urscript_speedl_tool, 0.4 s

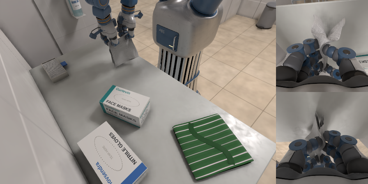R -159 379 664, 2 98 22, -66 -15 73, 0, tips 0 -10 110, 15 10 113, -16 10 114. L -93 378 720, -23 97 1, 62 16 -77, 0, tips 0 12 112, 15 -12 114, -15 -8 114. Camera 537, -6 75 66, 100 8 0

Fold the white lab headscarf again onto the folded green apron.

speedl(in_tool([-0.005, 0.003, -0.025, -0.04, 0.00, 0.01]), a=5) # right
rq_move(255) # right
set_thumb([0.000, 0.000, 0.000]) # right
set_index([0.000, 0.000, 0.000]) # right
set_middle([-0.002, -0.003, 0.000]) # right
speedl(in_tool([-0.002, -0.003, -0.026, 0.03, 0.00, 0.02]), a=5) # left
rq_move(255) # left
set_thumb([0.000, 0.000, 0.000]) # left
set_index([0.000, 0.000, 0.000]) # left
set_middle([0.000, 0.000, 0.000]) # left
